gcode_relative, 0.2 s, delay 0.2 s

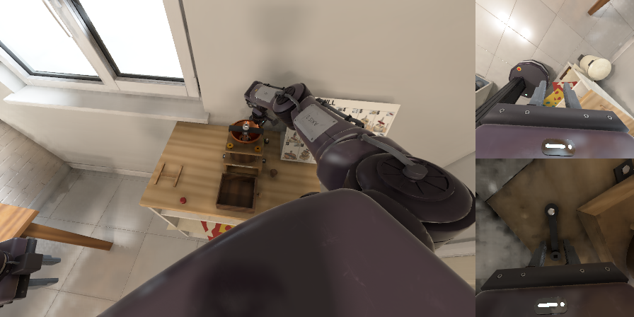R 582 -459 17, 0 0 -100, -38 92 0, 34. L 365 340 212, 1 0 -100, 98 -17 1, 35. Base. Head -33 56. Camera 117 -38 713, 47 -30 -83, -54 -84 0

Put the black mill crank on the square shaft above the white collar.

T1 G91 G1 X-0.3 Y-0.5 Z-0.6
